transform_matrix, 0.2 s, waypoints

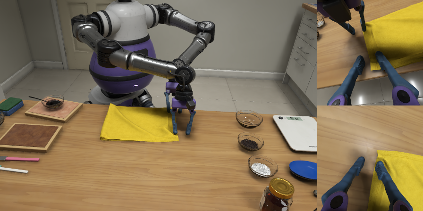R 713 -222 769, 25 -25 -93, -70 -71 0, 30. L 589 -140 770, 60 -59 -54, -71 -71 -1, 30. Camera 1231 -802 1356, -64 56 -53, 65 76 2
right matrix: 0.664 -0.705 0.250 0.713 -0.658 -0.710 -0.253 -0.222 0.356 0.003 -0.935 0.769; gripper: 0.030
left matrix: 0.381 -0.707 0.596 0.589 -0.386 -0.707 -0.592 -0.140 0.840 -0.005 -0.542 0.770; gripper: 0.030

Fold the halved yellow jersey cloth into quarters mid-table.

right matrix: 0.664 -0.704 0.251 0.714 -0.658 -0.710 -0.251 -0.222 0.355 0.001 -0.935 0.766
left matrix: 0.382 -0.708 0.594 0.582 -0.389 -0.706 -0.591 -0.133 0.838 -0.006 -0.545 0.769
